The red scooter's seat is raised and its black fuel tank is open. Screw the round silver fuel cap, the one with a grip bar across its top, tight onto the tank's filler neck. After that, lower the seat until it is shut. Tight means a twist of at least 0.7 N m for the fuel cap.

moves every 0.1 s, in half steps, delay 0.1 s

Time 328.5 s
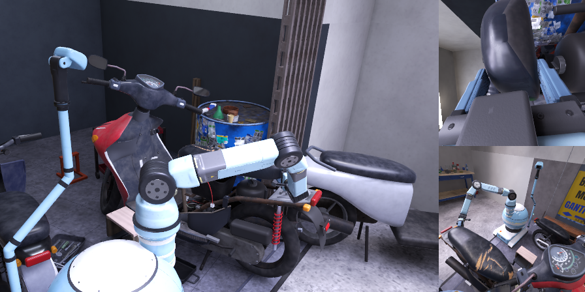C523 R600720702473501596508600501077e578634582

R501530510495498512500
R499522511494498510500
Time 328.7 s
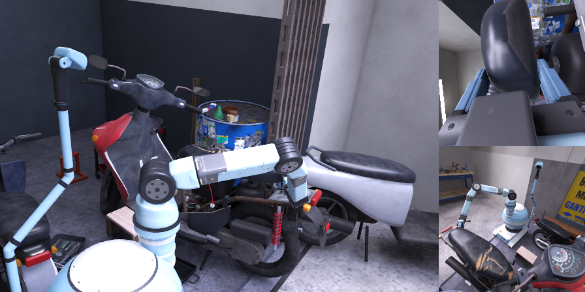C523 R601724702474499596506600502077e579640582

R499516511494498510500
R497510511
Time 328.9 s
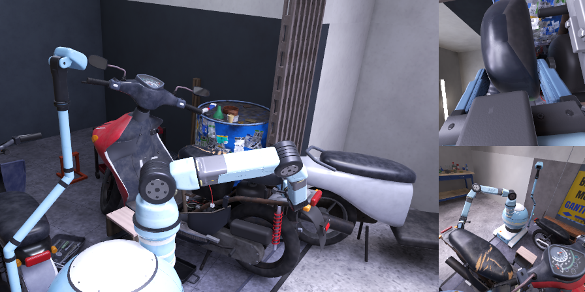C523 R601727702474498597504600503077e580643582

R497504511
R497498511494496508500
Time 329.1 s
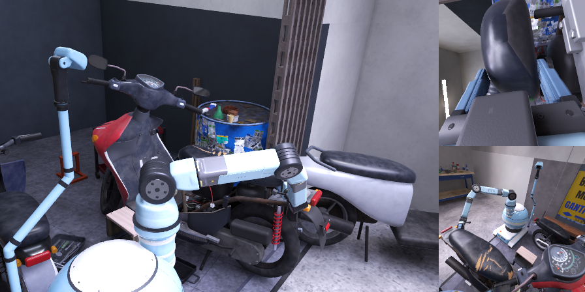C523 R601729702474498596503600503077e580646582

R495498514494498508500
hold
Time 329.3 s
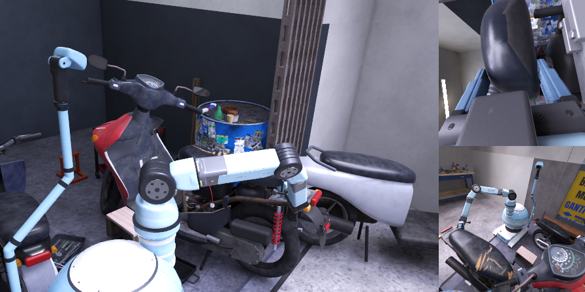C523 R601729702473498596503600503077e580646582

hold
R495498514494498508517
R497496511
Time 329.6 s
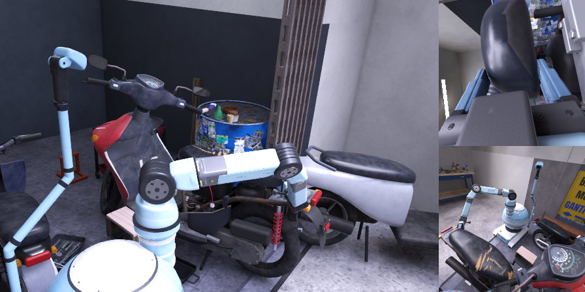C523 R601729702473498596503600503077e580646582

R497496505
R501496496
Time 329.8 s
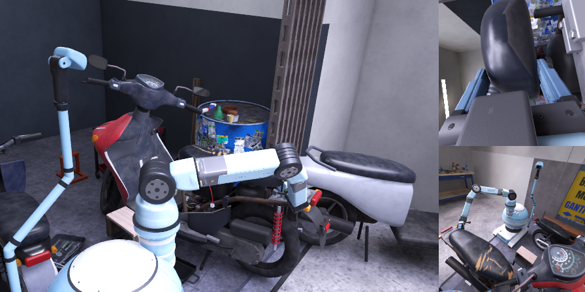C523 R601729702473498596503600503079e580646583

R507498473
R512498458
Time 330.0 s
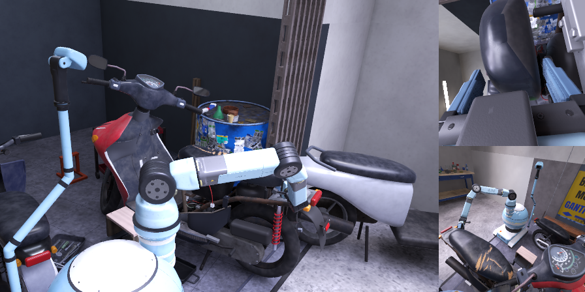C523 R601729702473499596501600501094e580645583

R514494445
R517488438
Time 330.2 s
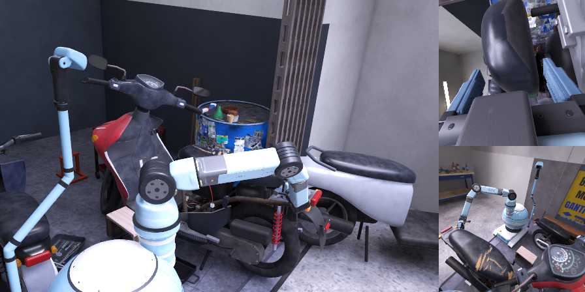C523 R603729698473499596500600501094e580644580

R518480433e501472465
R516472436
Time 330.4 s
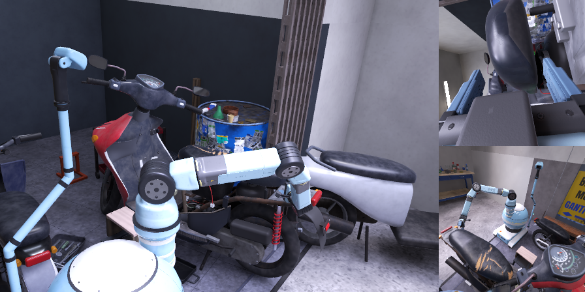C523 R605728691473500596500600500094e580642576

R517466440
R513468449
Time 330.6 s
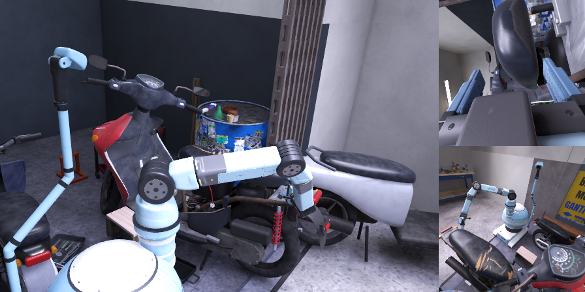C523 R606725684473500596500600500094e580638572

R509472464
R505482478
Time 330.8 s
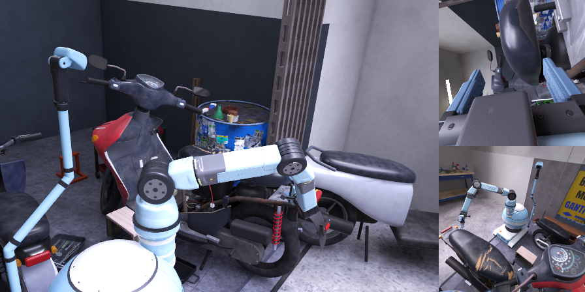C523 R608722678473500596500600500094e580635568

R503490487
R501494496
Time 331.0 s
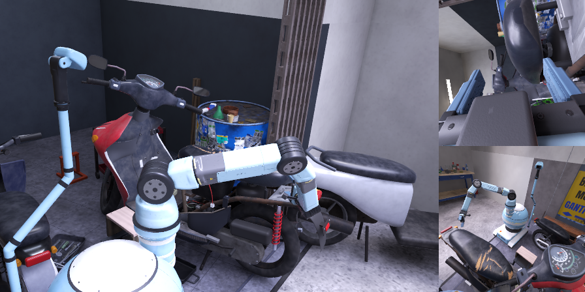C523 R609720676473500596500600500094e580633567

hold
hold
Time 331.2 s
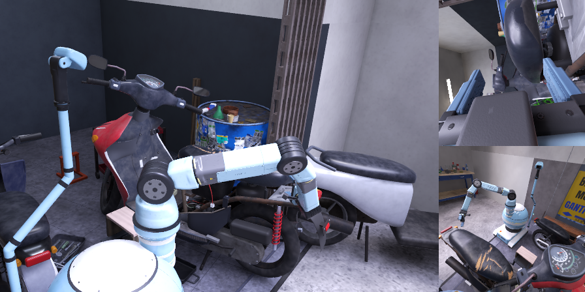C523 R609720675473500596500600500094e580633566

hold
hold
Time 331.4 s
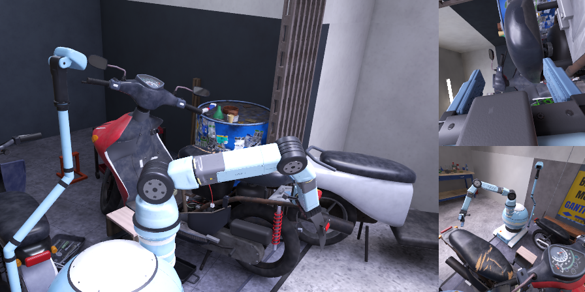C523 R609720675473500596500600500094e580633567

hold
hold
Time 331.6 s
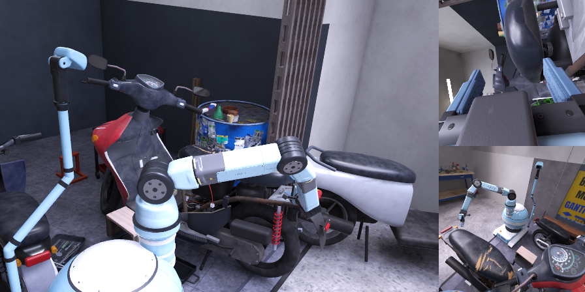C523 R609720675473500596500600500094e580633567

hold
hold
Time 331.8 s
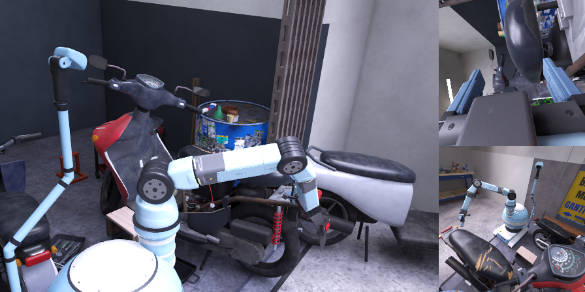C523 R609720675473500596500600500094e580633567

hold
hold
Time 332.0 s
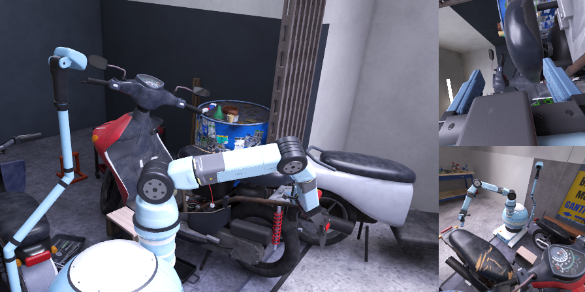C523 R609720675473500596500600500094e580633567

done
